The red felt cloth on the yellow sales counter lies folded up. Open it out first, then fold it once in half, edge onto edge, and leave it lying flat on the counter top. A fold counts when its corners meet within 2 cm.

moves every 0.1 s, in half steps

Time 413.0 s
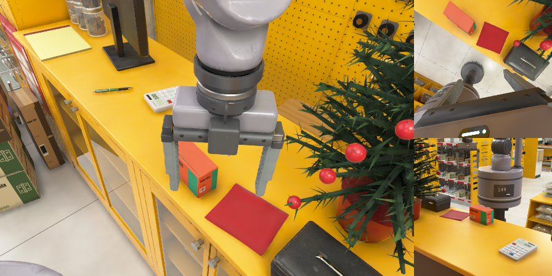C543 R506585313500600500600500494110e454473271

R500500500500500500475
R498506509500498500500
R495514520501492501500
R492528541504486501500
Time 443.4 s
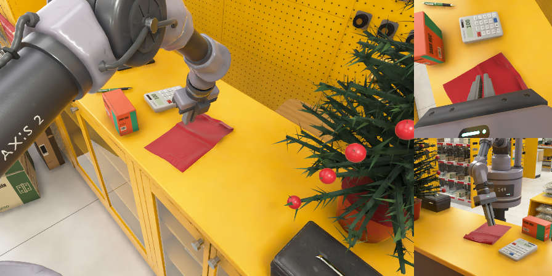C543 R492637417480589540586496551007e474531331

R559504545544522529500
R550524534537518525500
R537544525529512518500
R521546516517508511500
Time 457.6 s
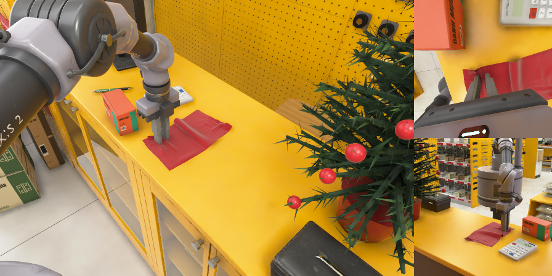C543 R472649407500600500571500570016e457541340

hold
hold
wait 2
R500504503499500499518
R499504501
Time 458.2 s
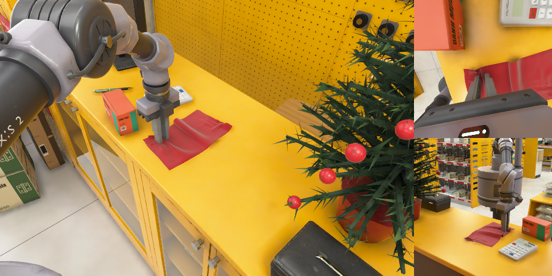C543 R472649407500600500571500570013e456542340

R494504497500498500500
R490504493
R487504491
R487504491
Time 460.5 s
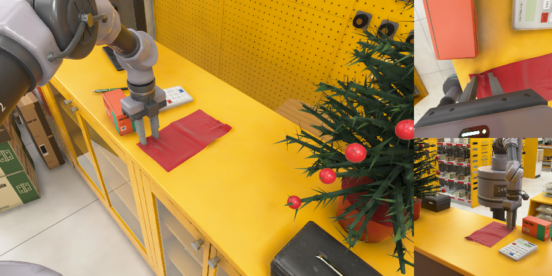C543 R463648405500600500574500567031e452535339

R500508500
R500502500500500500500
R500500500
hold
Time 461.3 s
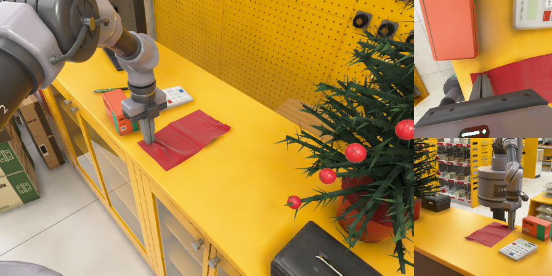C543 R463648405500600500575500566002e452536340

R501490499
R504480496500498500500
R508464491500494500500
R511454488500494500500
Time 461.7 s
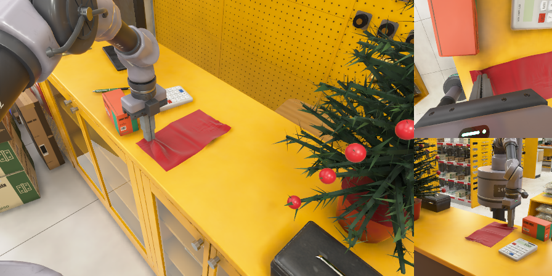C543 R464644404500600500573500568002e452532338

R509460490499494499500
R507474493
R504488496499498501500
hold
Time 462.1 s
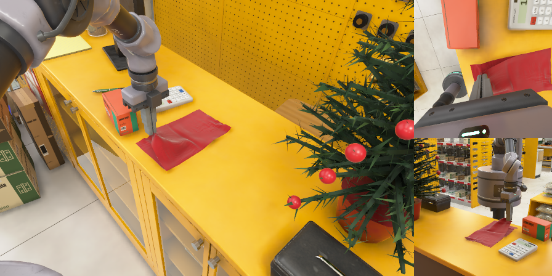C543 R465637402500600500571500570002e453526336

hold
hold
hold
R506492497501498499500
R514482488504496496500
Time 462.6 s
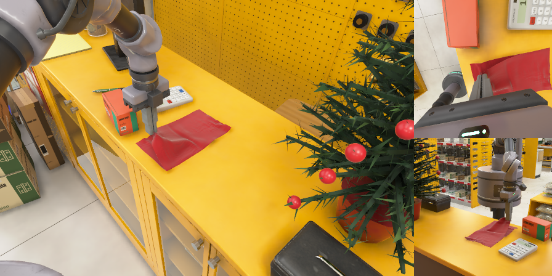C543 R466637402500600500571500570002e453525336

R524472476505492494500
R534464466505488494500
R545460457507484495500
R553464448508480494500
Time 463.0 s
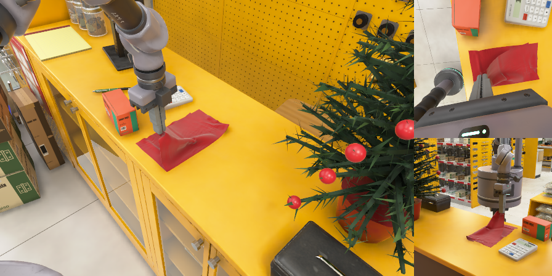C543 R473629395503600506564493576002e456513329

R558472442507478493500
R560482441507478493500
R561492442507478493500
R562502440507476493500
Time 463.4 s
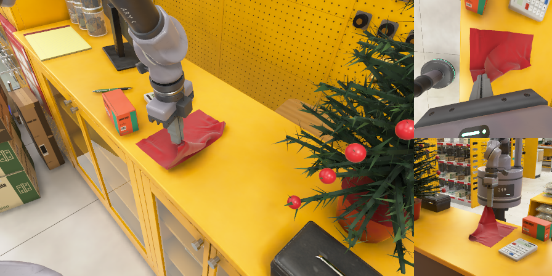C543 R488625380507599515548484586002e461502319

R561512442507476493500
R560522443508478494500
R554532446508480494500
R551540449507482493500
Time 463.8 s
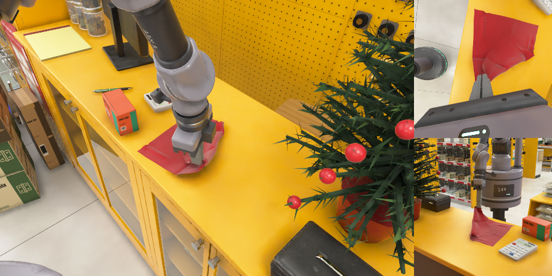C543 R500631367508597522532476592002e470499313

R543546458505484494500
R532548467504488496500
R520538478503492497500
R514524488503494497500
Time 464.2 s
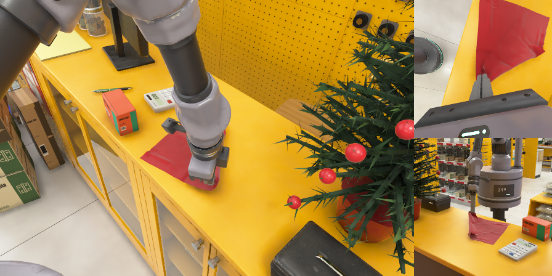C543 R506639361509596525524473593002e478504312

R507512493
hold
hold
R499500501
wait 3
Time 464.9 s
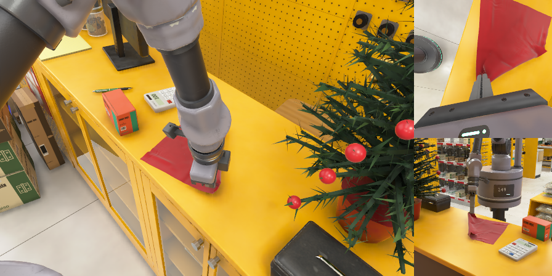C543 R507641360509596526523473593002e479505313

R500504497
R503510494
R502516491500498500500
R504520490
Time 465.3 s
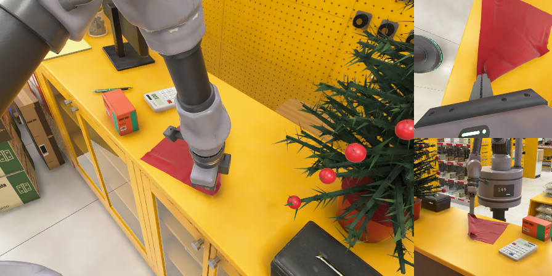C543 R507643359509596526522473594002e480506313

R504516490
R503510494500498500520
R500506497
R501502499500500500500
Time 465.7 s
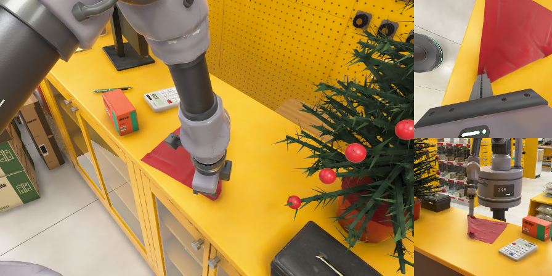C543 R508646358509596526521473594002e481508313

hold
R500500500
hold
R500498500
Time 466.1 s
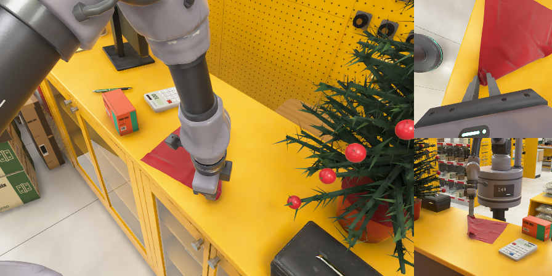C543 R508646357509596526522473594022e481508313

R499486499
R499472499501502501500
R496454504500510503500
R491444513497520506487
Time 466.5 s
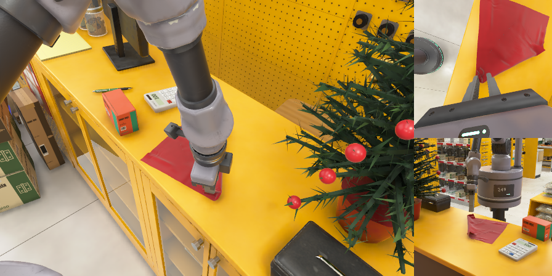C543 R507638358508596526527473592022e479503311

R480458528495534509500
R475480542493546510500
R473490551492552512500
R471492549494552513500
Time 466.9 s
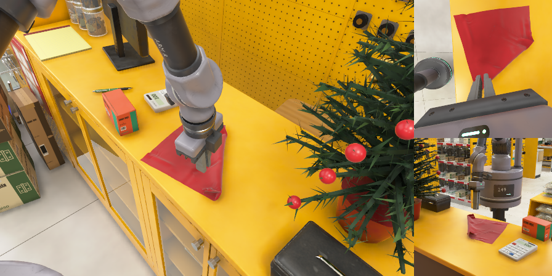C543 R502633368508598518559481578008e472502314

R470490548494552513500
R468490550494552513500
R470494551494552513500
R471496552495552512500
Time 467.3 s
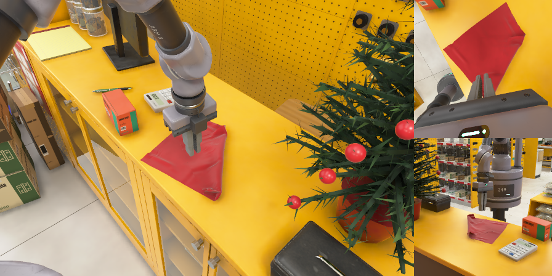C543 R495631379505599510587491549008e468506320

R474506552496554510500
R477514552497554506500
R477518555496552504500
R477520555496552504500
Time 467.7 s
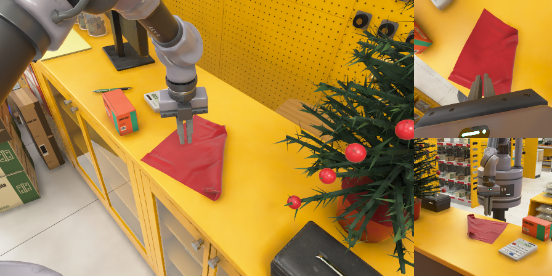C543 R490634391503600504599496510008e466516328

R476520554496552504500
R477520552499552504500
R480518549499548504500
R484514542497540503500
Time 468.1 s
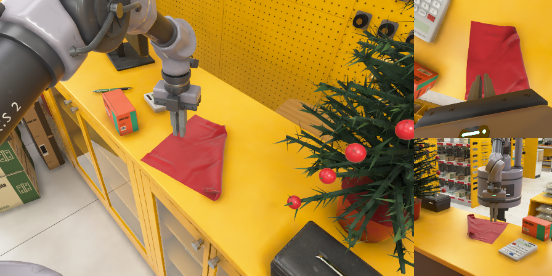C543 R485638402501600500596499472008e463530335

R487510529499528501500
R491508519501518501500
R498504509501510501500
hold
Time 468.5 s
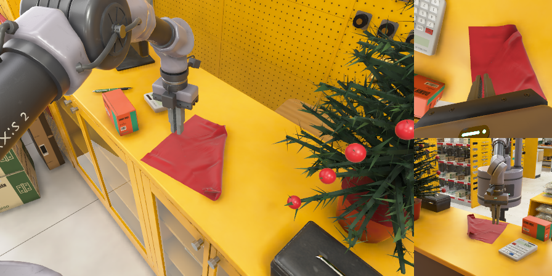C543 R484639406500600500592500460008e462537337

hold
hold
R501508501
R503520500500502500500
R504534501
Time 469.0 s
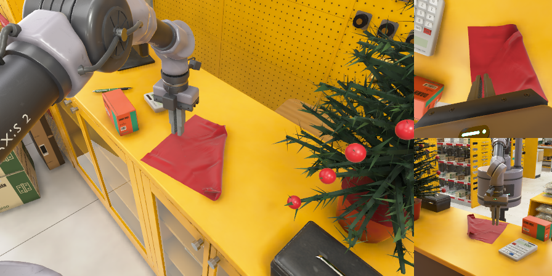C543 R484641406500600500592500460008e463538337

R506542503499504499500
R504536501
R501524501501502499500
R496512504501504499500
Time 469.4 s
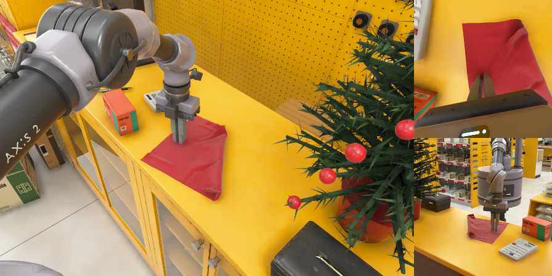C543 R485649406501600499591499458008e463545339

R489504512500506500500
R483502522500508500500
R477502528500512500500
R478502524501512501500
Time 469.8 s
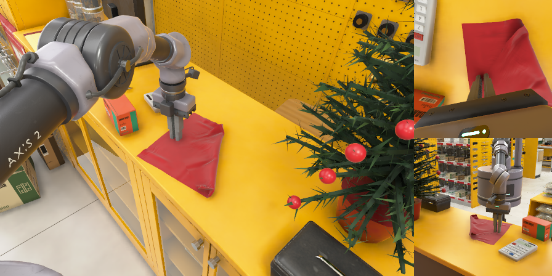C543 R482649410501600499587498452008e461551340

R485502516501508501500
hold
R500502503500500500514
R506502497
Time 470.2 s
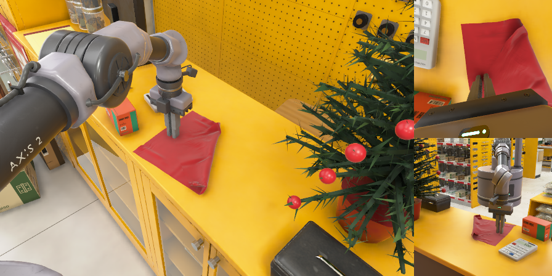C543 R480649412501600499586499449008e460554340

R511502494500500500528
R514502494
R514502494
R508502497
